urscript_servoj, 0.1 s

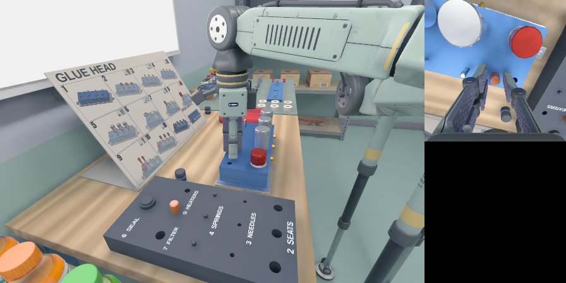R joints -100 106 70 125 -114 -96 135, 527 197 34, 0 0 -100, -26 97 0, 24. Torso joints 588. Base. Camera 434 593 277, 30 -82 -48, -95 -31 -6
servoj([-1.7424, 1.8472, 1.2265, 2.1827, -1.9949, -1.6771, 2.3647])
rq_move(204)
set_torso([0.588])
set_base([0.000, 0.000, 0.0000])

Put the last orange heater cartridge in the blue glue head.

rq_move(203)
